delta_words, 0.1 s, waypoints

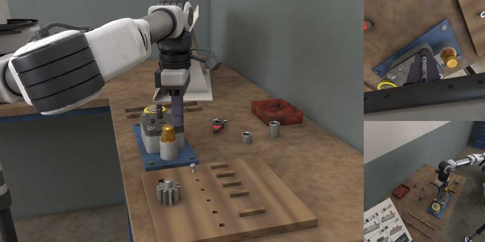R -18 304 799, 0 100 0, -13 0 -99, 10. Base. Camera 383, -1 36 93, 100 3 0

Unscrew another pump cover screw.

R up 1 ccw 28 close 10 B500500500
